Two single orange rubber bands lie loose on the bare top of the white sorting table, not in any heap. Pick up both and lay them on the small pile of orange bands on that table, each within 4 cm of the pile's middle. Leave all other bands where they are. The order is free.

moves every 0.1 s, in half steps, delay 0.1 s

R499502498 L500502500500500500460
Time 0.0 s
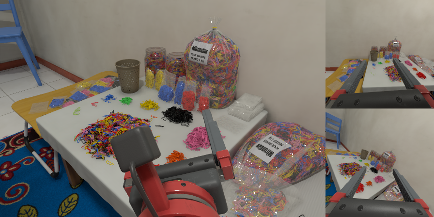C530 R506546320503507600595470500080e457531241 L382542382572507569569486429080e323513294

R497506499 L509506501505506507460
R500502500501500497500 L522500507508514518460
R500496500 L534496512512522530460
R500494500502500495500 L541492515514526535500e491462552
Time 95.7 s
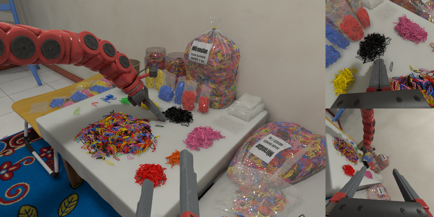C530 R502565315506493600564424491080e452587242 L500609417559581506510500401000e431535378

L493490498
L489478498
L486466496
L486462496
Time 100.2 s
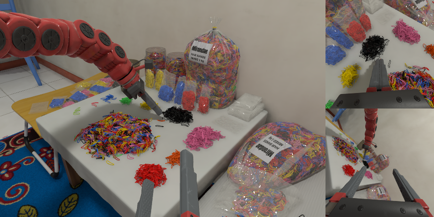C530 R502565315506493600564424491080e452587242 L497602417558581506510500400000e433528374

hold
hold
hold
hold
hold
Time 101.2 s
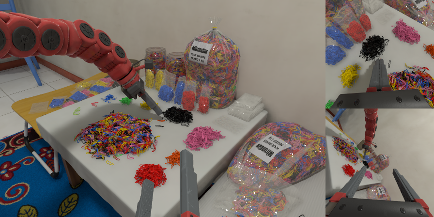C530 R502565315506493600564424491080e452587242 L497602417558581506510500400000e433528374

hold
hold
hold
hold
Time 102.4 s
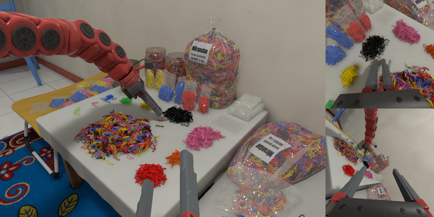C530 R502565315506493600564424491080e452587242 L497602417558581506510500401016e433528374

L500502500
L504510499
L509522497
L515532495
L514536497
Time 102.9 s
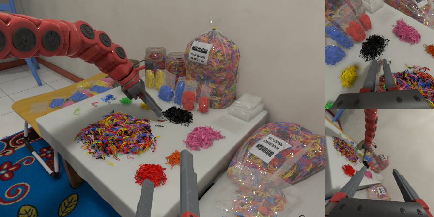C530 R502565315506493600564424491080e452587242 L498603417558581506510500400016e433529374

L510532499
L504526501
L502518499
hold
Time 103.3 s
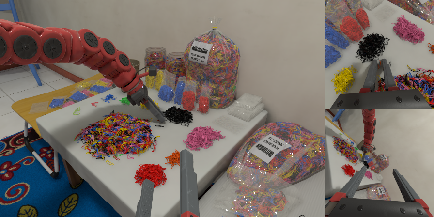C530 R502565315506493600564424491080e452587242 L500608416558581506510500400016e433533376

hold
hold
hold
hold
hold
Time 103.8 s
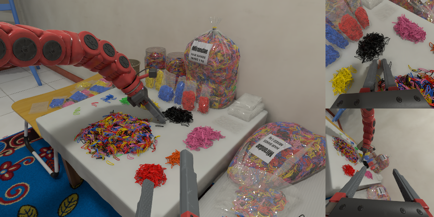C530 R502565315506493600564424491080e452587242 L500609416558581506510500400016e432534376

hold
L498504501500500500497
L498504501500500500496
L498504501500500500509
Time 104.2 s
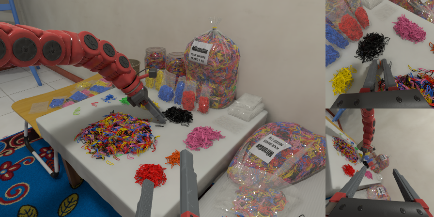C530 R502565315506493600564424491080e452587242 L500609416558581506510500400016e432534376

L499504498500500500497
L499504498500500500497
hold
L499504498500500500497
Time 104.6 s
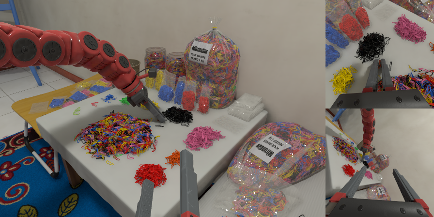C530 R502565315506493600564424491080e452587242 L500609417559581506510500400008e432535376

hold
L499504498500500500506
hold
hold
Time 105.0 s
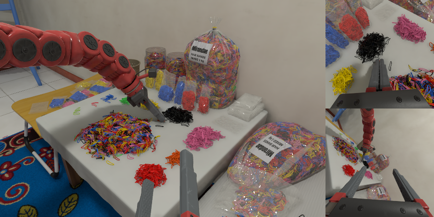C530 R502565315506493600564424491080e452587242 L500609416559581506510500400001e432535376

hold
hold
hold
hold
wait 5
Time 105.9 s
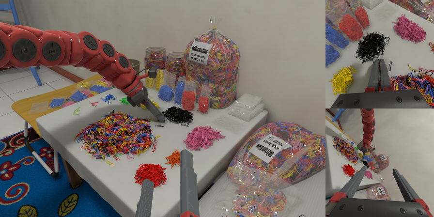C530 R502565315506493600564424491080e452587242 L500609416559581506510500400003e432535376

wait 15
L499500498
L499496498
L500488500
L500480500
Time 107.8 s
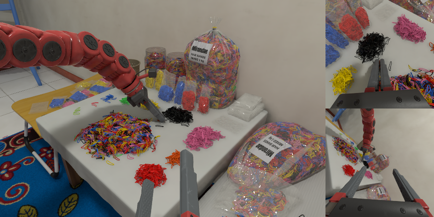C530 R502565315506493600564424491080e452587242 L500609416559581506510500400003e432535376

L500472500
L499468498e513464494
L498468501
L499472498
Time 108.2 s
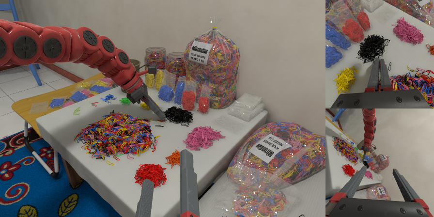C530 R502565315506493600564424491080e452587242 L500606416559581506510500400003e433532375

L502480499
hold
hold
hold
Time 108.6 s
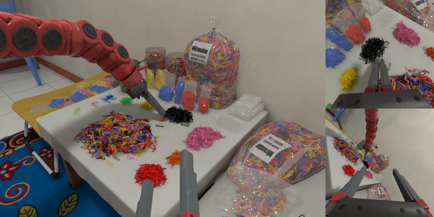C530 R502565315506493600564424491080e452587242 L500602416559581506510500401003e434528374

L499500498
hold
hold
hold
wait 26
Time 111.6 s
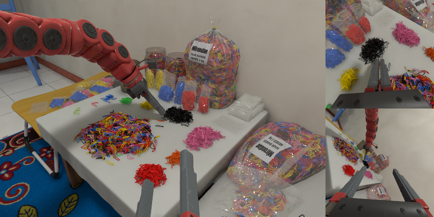C530 R502565315506493600564424491080e452587242 L500602416559581506510500400003e434528374

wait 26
L498500501500500500512
hold
hold
hold
hold
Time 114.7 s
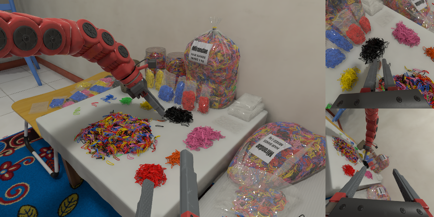C530 R502565315506493600564424491080e452587242 L500602416558581506510500400015e434528374

L500508500
L500518500
L499530498
L498538501
L500538500
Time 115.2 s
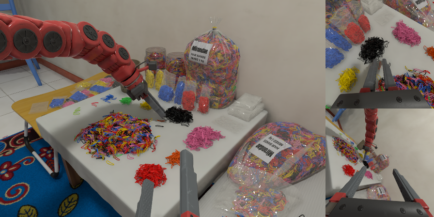C530 R502565315506493600564424491080e452587242 L500604416558581506510500400015e434530375

L498534501
L499524498
hold
hold
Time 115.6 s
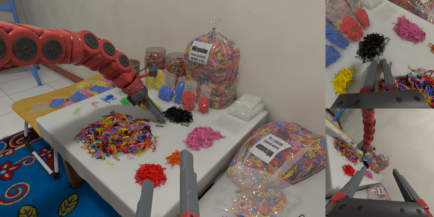C530 R502565315506493600564424491080e452587242 L500609416558581506510500400015e432534376

L499504498500500500497
hold
hold
L499504498500500500497
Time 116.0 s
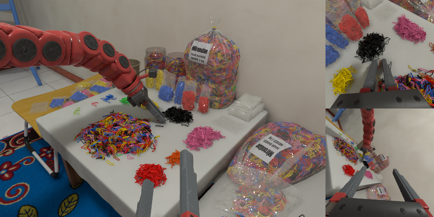C530 R502565315506493600564424491080e452587242 L500609416559581506510500401013e432535376

hold
L499504498500500500497
hold
L498504501500500500504
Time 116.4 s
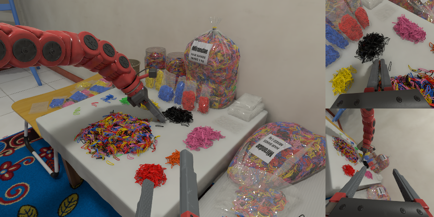C530 R502565315506493600564424491080e452587242 L500609416559581506510500400005e432535376

hold
hold
hold
hold
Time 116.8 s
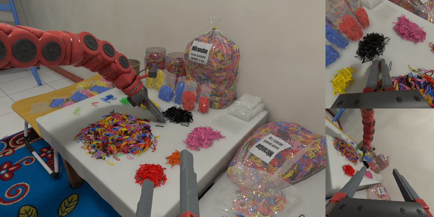C530 R502565315506493600564424491080e452587242 L500609416559581506510500400007e432535376

L499504498
hold
hold
hold
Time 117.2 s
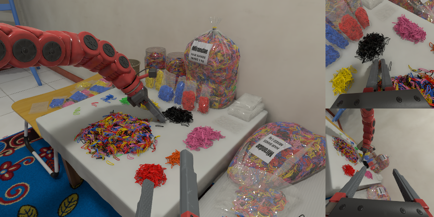C530 R502565315506493600564424491080e452587242 L500609416559581506510500400007e432535376

hold
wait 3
L502504495500496500500
L506504492500492500500
L510504486500486500500
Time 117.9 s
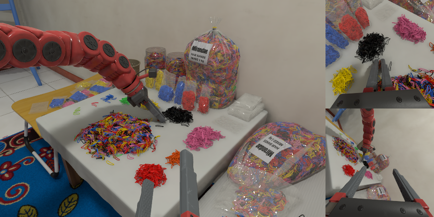C530 R502565315506493600564424491080e452587242 L500609416559581506510500401007e432535376

L516504480500482500500
L523504475500480500500
L527504474501478502500
L526504472499478504500
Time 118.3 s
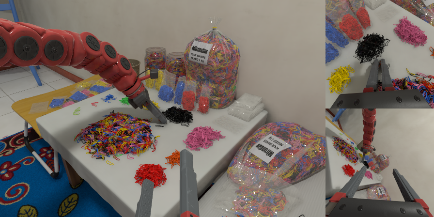C530 R502565315506493600564424491080e452587242 L501609415558581511518500402007e436532371

L531504466499480504500
R498502501 L523504469499484504500
L524504466
R500502500 L501502502500500500500
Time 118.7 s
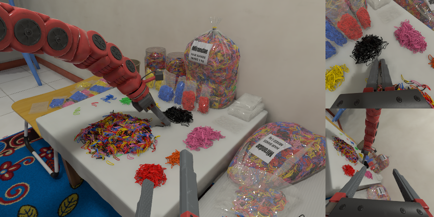C530 R502565315506493600564424491080e452587242 L504609412556582516527500404007e441527368

hold
hold
hold
hold
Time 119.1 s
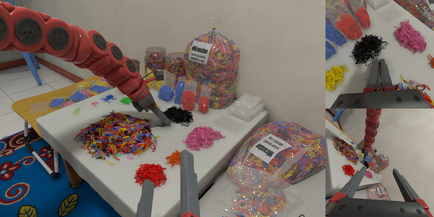C530 R502565315506493600564424491080e452587242 L504609412555582516527500404007e441526368

L500502500
hold
hold
hold
